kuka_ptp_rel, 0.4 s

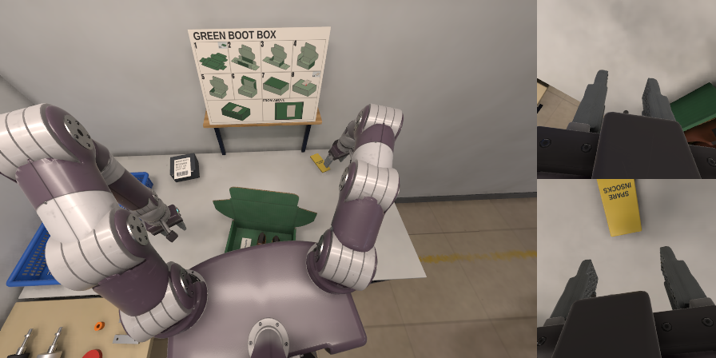R joints 31 55 15 72 11 34 -54, 510 -431 104, 14 4 -99, 24 -97 -1, 72. L joints 19 27 13 136 1 4 1, 300 267 147, -1 0 -100, 34 -94 0, 41. Torso joints 776. Base. Head -11 57. Camera 12 -15 839, 53 -11 -84, -20 -98 0

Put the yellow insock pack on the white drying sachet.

R: PTP_REL {A1 -2.53, A2 9.31, A3 -1.99, A4 -9.33, A5 3.66, A6 -0.25, A7 -0.82}
L: PTP_REL {A1 -0.08, A2 0.08, A3 -0.05, A4 -0.11, A5 -0.11, A6 0.12, A7 0.19}
SET_base({forward -0.1, left 0.0, turn_left -0.04})
